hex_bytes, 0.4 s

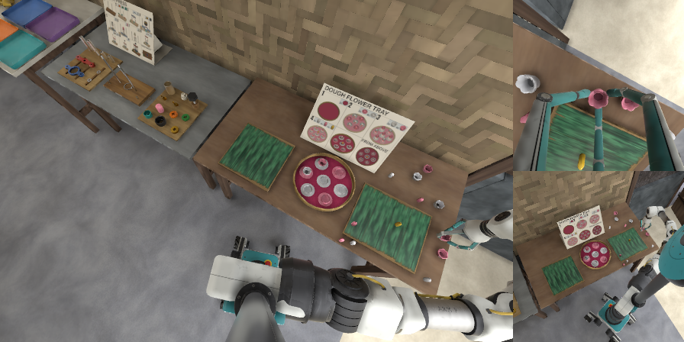R 820 1037 129, 0 100 0, -55 0 -84, 34, tips 0 -24 199, 21 12 199, -19 11 199. Base. Camera 1076, -1 92 39, 100 1 0

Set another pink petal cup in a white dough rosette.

7F87FF70E800800800E36800800800800800800800800800800800800
